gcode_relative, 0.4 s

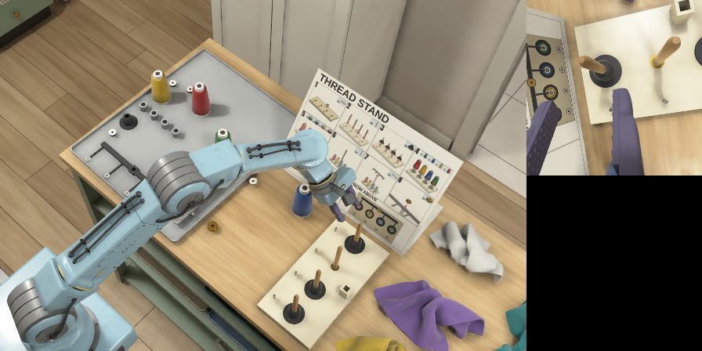R 666 -319 155, 1 -62 -79, -100 0 -1, 46. Base. Camera -21 -639 1464, 42 34 -84, 66 -75 2

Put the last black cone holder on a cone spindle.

G91 G1 X-14.7 Y95.0 Z-0.2
